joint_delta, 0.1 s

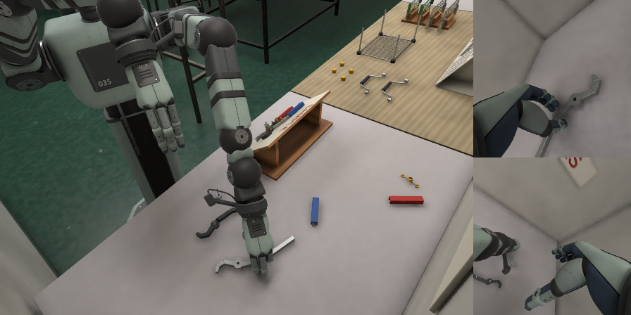R joints 143 -14 57 62 64 -30 -11, 550 71 330, 0 0 -100, 100 0 0, 81, tips 13 -10 103, 18 89 104, 3 89 105, -11 90 102. L joints 108 5 16 66 7 -4 -19, 683 153 15, 3 0 -100, -98 19 -3, 24, tips 12 -21 104, 20 -57 105, 5 -58 105, -8 -34 55. Torso joints 730. Base. Camera 1021 40 675, -69 21 -69, 38 92 -11

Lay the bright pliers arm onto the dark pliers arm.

L495500500497500502501499t500500500i500500500m500500500r500500500 B500500500
